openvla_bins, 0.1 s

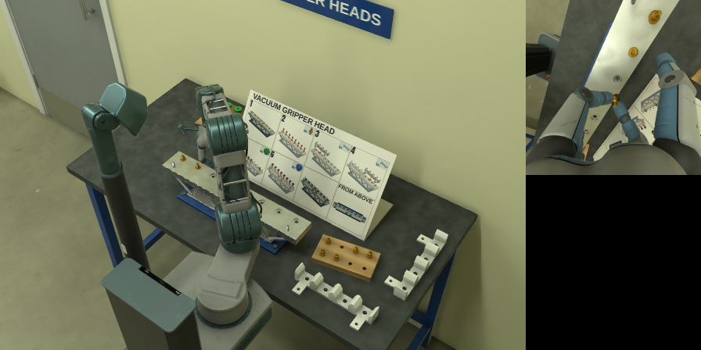R -148 -43 2001, 3 70 71, 80 -44 40, 6, tips 0 -12 156, 97 0 156, 0 13 157, -98 0 156. Base. Camera 1579, -3 -70 -71

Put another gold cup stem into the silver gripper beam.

125 132 134 128 128 128 0 128 128 128 128 128 128 128 128 128 128 128 128 128 128 128
